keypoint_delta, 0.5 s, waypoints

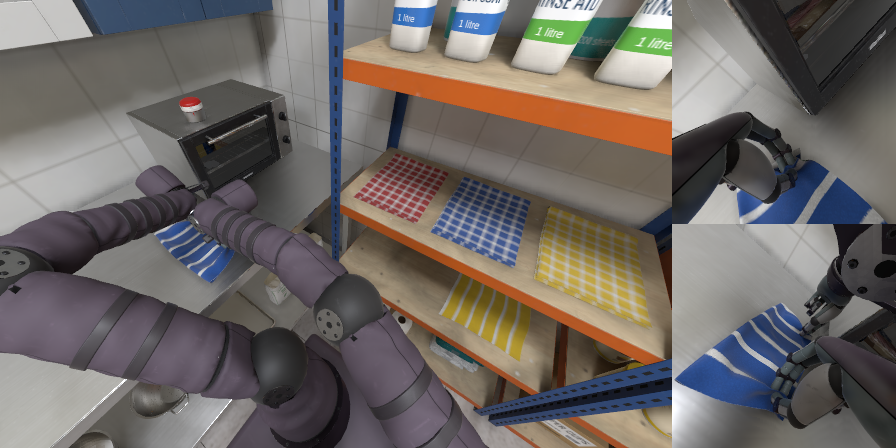R -326 591 456, 1 100 0, -86 1 51, 0, tips 16 36 138, 23 51 140, 6 51 139, -9 36 58, -23 36 52. L -478 589 558, 1 100 0, 63 -1 -78, 0, tips 16 -36 138, 23 -51 140, 7 -50 139, -9 -37 57, -23 -35 52. Camera 1000, 0 74 68, 100 0 0

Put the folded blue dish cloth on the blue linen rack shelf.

R504457497500500501500500501t500508498i499495498m499496499r500500500l500500500 L504456498500500499500500499t500491497i499505498m499505498r500500500l500501500
